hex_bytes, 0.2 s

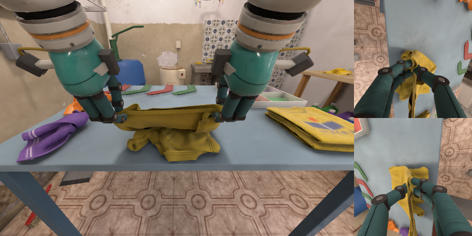R 97 120 246, 0 88 47, 0 47 -88, 0, tips 0 -13 145, 12 4 147, -12 5 147. L -128 120 245, 0 88 47, 0 -47 88, 0, tips 0 7 147, 12 -6 148, -12 -6 147. Base. Head 0 29. Camera 246, 0 48 88, 100 0 0

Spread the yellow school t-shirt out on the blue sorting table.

8077527B975680580CFFF8008008008008008008008008008148A87B38AB7FC800FFF800800800800800800800800800800800800800800
